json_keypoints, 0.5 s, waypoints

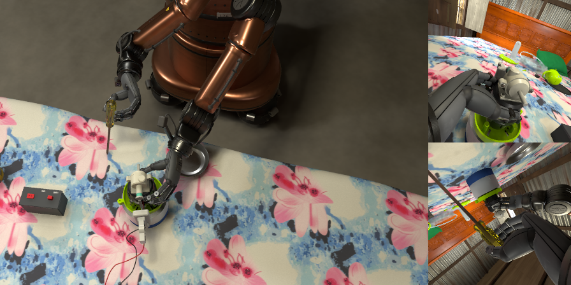R 612 -137 166, 90 -39 17, 41 90 -12, 23, tips 11 19 104, 17 55 105, 3 55 105, -10 54 102. L 772 -5 138, 56 -76 -35, -81 -59 -1, 55, tips 13 -4 106, 18 -71 105, 4 -72 105, -11 -76 102. Camera 1172 264 1273, -44 -11 -89, -25 97 1
{"right": {"points": [503.0, -89.8, 145.2, 602.6, -156.4, 168.4, 620.5, -117.3, 163.3], "thumb": [11.4, 19.0, 104.2], "index": [16.5, 54.8, 105.1], "middle": [2.9, 54.9, 105.0], "ring": [-10.3, 53.8, 102.4]}, "left": {"points": [705.7, 85.1, 179.4, 741.9, -27.7, 137.2, 802.9, 16.8, 137.9], "thumb": [12.9, -3.6, 105.8], "index": [17.7, -71.4, 105.5], "middle": [3.5, -71.9, 105.3], "ring": [-11.2, -76.2, 102.1]}}

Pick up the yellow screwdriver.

{"right": {"points": [503.1, -89.8, 145.4, 598.7, -165.0, 169.6, 624.5, -108.7, 162.1], "thumb": [12.5, 11.0, 104.0], "index": [17.5, 66.6, 105.2], "middle": [2.7, 66.1, 105.1], "ring": [-10.2, 66.7, 102.3]}, "left": {"points": [705.6, 85.0, 179.3, 747.7, -23.5, 137.2, 796.9, 12.5, 137.6], "thumb": [15.9, -45.7, 97.1], "index": [17.3, -45.2, 100.5], "middle": [3.7, -59.1, 102.6], "ring": [-11.2, -70.3, 102.1]}}
